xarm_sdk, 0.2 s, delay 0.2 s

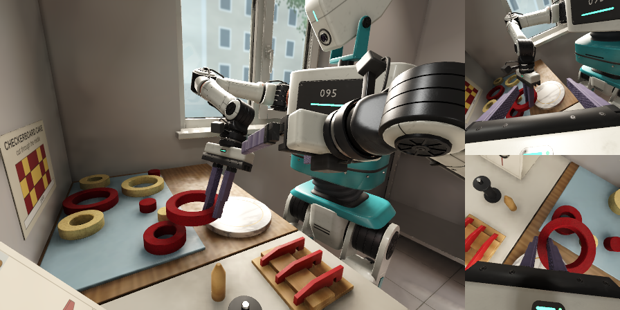R 485 -81 930, 40 10 -91, 24 -97 0, 24. L 419 60 1102, -34 -86 -38, -88 43 -19, 128. Base. Camera 752 323 1209, -61 -75 -26, -78 62 2
right.set_servo_cartesian([485.1, -80.9, 930.4, -179.7, -24.3, 13.8])
right.set_gripper_position(158)
left.set_servo_cartesian([419.3, 60.0, 1102.0, -153.8, -64.9, -140.0])
left.set_gripper_position(850)
base.move(0.0, 0.0, 0.0)

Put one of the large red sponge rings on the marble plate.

right.set_servo_cartesian([386.6, -65.8, 929.8, -180.2, -23.9, 9.6])
right.set_gripper_position(132)
left.set_servo_cartesian([419.0, 59.9, 1102.4, -153.8, -64.9, -140.0])
base.move(-0.2, 0.0, 0.0)
